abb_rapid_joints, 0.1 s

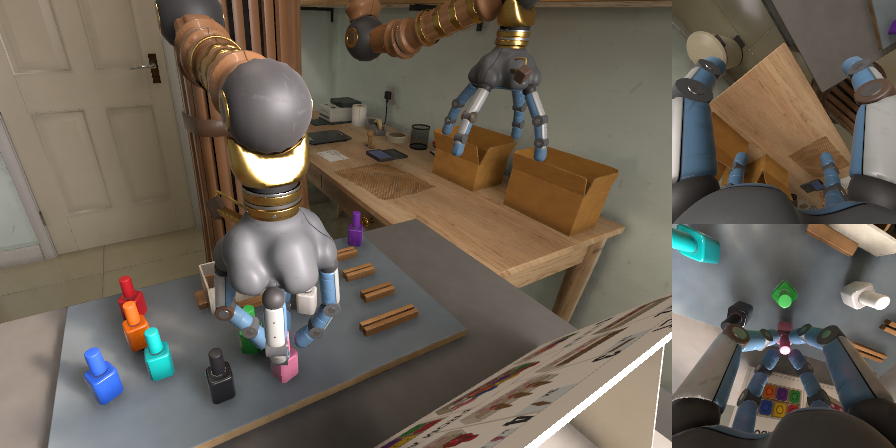R joints 10 25 2 63 -1 -87 -68, 708 -363 88, 0 0 -100, 55 83 0, 27, tips 0 -23 179, 23 0 179, 0 23 179, -24 0 179. L joints -23 10 24 102 -4 -111 88, 599 222 218, 0 -1 -100, 0 -100 1, 195, tips 0 110 179, 110 0 179, 0 -110 179, -110 0 179. Torso joints 686. Camera 1020 -528 445, -68 54 -49, 61 79 2
T_ROB_R: MoveAbsJ [9.7,24.7,2.3,62.6,-0.9,-87.0,-68.3], vmax, fine, tool0;
T_ROB_R: g_MoveTo 27.1;
T_ROB_R: Set_thumb [0.0,-23.3,178.9];
T_ROB_R: Set_index [23.4,0.0,179.1];
T_ROB_R: Set_middle [0.1,23.5,179.1];
T_ROB_R: Set_ring [-23.5,0.0,179.1];
T_ROB_L: MoveAbsJ [-23.3,10.2,24.4,102.2,-4.1,-111.0,87.7], vmax, fine, tool0;
T_ROB_L: g_MoveTo 195.4;
T_ROB_L: Set_thumb [0.0,109.8,178.8];
T_ROB_L: Set_index [109.8,0.0,178.8];
T_ROB_L: Set_middle [0.0,-109.8,178.8];
T_ROB_L: Set_ring [-109.8,0.0,178.8];
Set_torso [686.2];

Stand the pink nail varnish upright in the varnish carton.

T_ROB_R: MoveAbsJ [9.7,24.7,2.3,62.5,-0.9,-86.9,-68.3], vmax, fine, tool0;
T_ROB_R: g_MoveTo 18.2;
T_ROB_R: Set_thumb [0.0,-18.3,178.9];
T_ROB_R: Set_index [17.4,0.0,179.2];
T_ROB_R: Set_middle [0.1,17.5,179.2];
T_ROB_R: Set_ring [-17.5,0.0,179.1];
